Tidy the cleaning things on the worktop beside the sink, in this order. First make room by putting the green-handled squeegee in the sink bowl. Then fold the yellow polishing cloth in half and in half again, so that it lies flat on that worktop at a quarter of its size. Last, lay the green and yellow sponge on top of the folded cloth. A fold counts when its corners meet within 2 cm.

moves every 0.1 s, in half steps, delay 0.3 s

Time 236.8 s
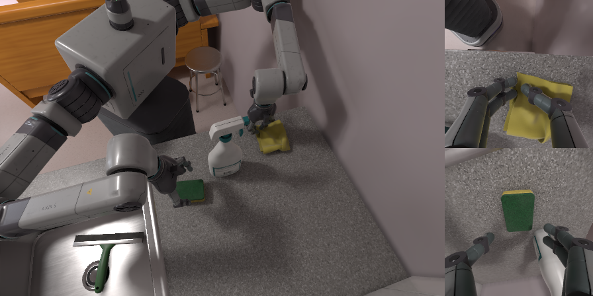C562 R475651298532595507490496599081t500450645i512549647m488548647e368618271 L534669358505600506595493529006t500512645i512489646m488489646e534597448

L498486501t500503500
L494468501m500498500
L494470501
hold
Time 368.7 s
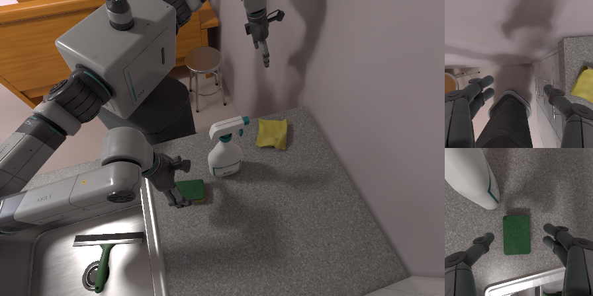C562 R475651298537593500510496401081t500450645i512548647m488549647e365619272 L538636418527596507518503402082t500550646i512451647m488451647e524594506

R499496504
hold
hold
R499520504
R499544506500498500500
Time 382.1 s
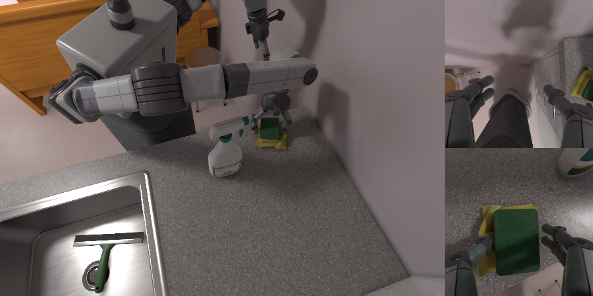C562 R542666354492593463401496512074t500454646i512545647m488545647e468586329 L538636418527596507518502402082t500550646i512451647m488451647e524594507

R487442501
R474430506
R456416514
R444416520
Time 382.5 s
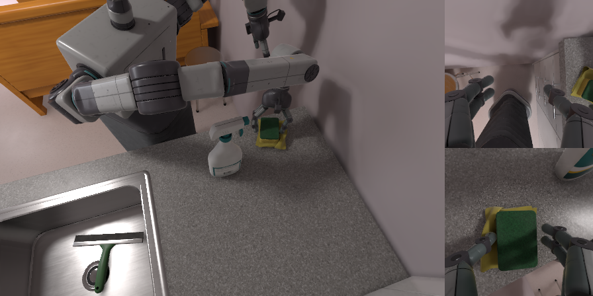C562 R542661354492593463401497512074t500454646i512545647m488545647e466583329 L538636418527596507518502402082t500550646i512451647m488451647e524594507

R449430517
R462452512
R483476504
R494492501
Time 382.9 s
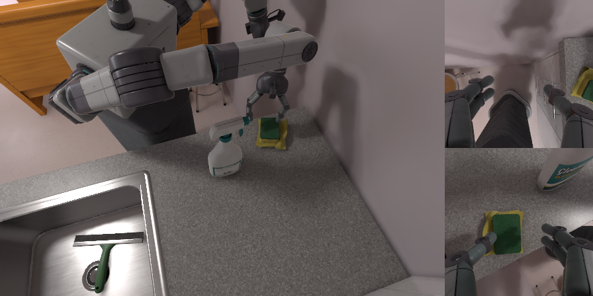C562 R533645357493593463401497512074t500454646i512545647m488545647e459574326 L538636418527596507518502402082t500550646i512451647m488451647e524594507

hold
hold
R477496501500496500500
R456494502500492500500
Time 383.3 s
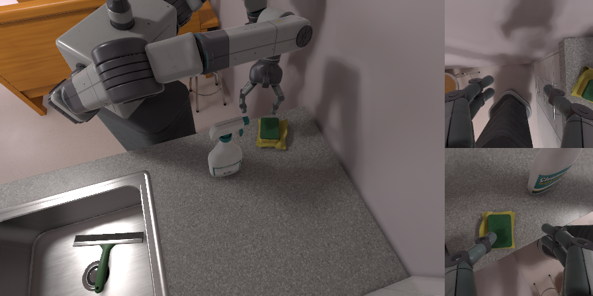C562 R530641358492593463401497512074t500454646i512545647m488545647e458573326 L538636418527596507518502402082t500550646i512451647m488451647e524594507

R431492504500490500500e465474473
R415492504500488500500e456470469
R402492505500486500500
R402494505500484500500
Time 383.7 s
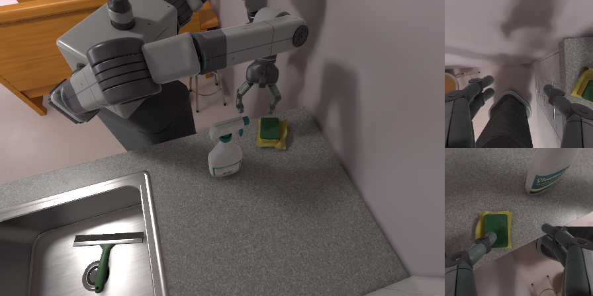C562 R526641359493593463401496509074t500454646i512545647m488545647e456571324 L538636418527596507518502402082t500550646i512451647m488451647e524594507

R406492506500484500500
R412494506501486502500
R429494506501490502500
R448496504500494502500
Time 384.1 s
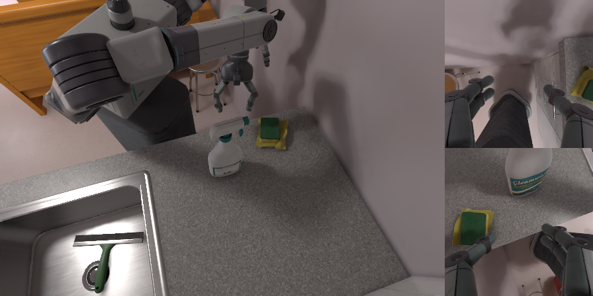C562 R506639360498592462400497498074t500454646i512545647m488545647e442563315 L538636418527596507518502402082t500550646i512451647m488451647e524594507

R473494502
hold
hold
hold
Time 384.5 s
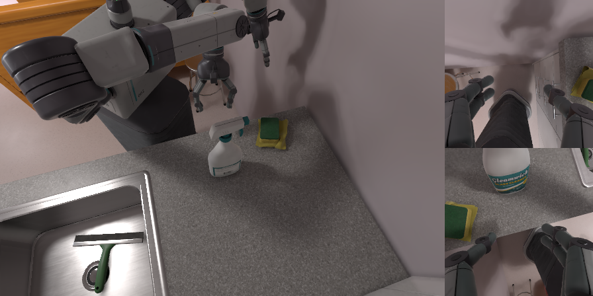C562 R493639361501592462400497491074t500454646i512545647m488545647e437562311 L538636418527596507518502402082t500550646i512451647m488451647e524594507

hold
R496498499
Re500498502
hold
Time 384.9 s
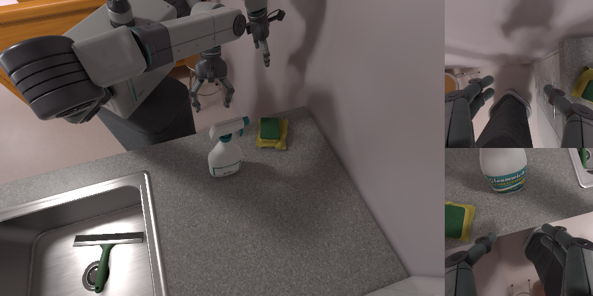C562 R493639361500592462400496491074t500454646i512545647m488545647e437562311 L538636418527596507518502402082t500550646i512451647m488451647e524594507

hold
hold
hold
hold
hold
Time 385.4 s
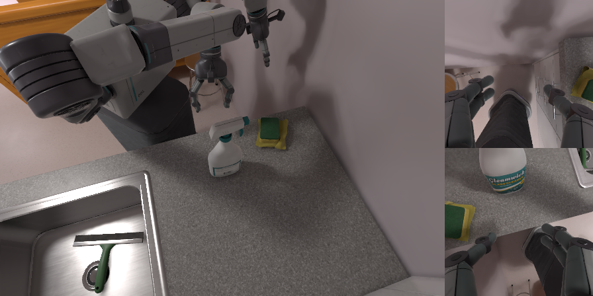C562 R493639361500592462400496491074t500454646i512545647m488545647e437561312 L538636418527596507518502402082t500550646i512451647m488451647e524594507

hold
hold
hold
hold
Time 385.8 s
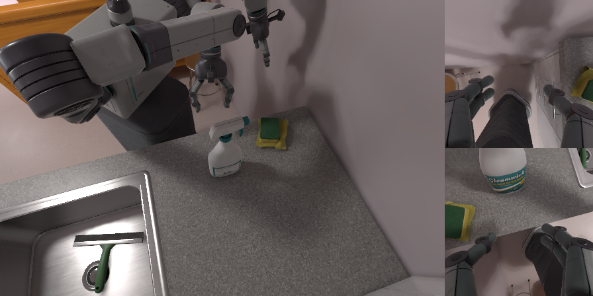C562 R493639361500592462400496491074t500454646i512545647m488545647e437561312 L538636418527596507518502402082t500550646i512451647m488451647e524594507

hold
hold
hold
hold
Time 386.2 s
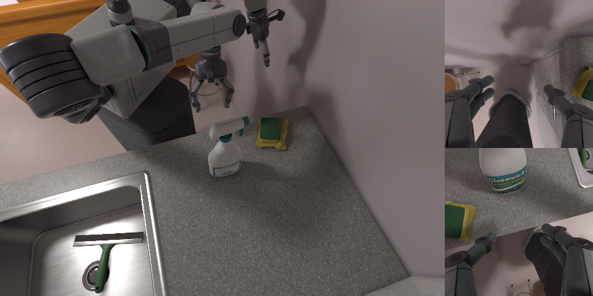C562 R493639361500592462400496491074t500454646i512545647m488545647e437561312 L538636418527596507518502402082t500550646i512451647m488451647e524594507

done
